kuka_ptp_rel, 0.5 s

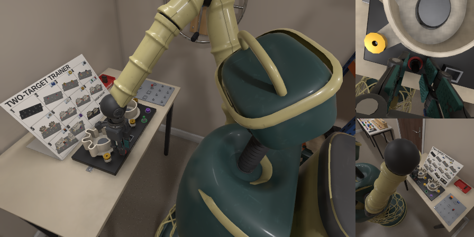R joints 150 11 40 129 -43 -41 55, 502 3 64, 0 0 -100, 22 -98 0, 30. Torso joints 420. Base. Camera 101 324 737, 31 -64 -70, -85 -51 9

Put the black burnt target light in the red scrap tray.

PTP_REL {A1 -0.78, A2 -0.97, A3 -0.78, A4 0.20, A5 -0.79, A6 1.61, A7 0.53}
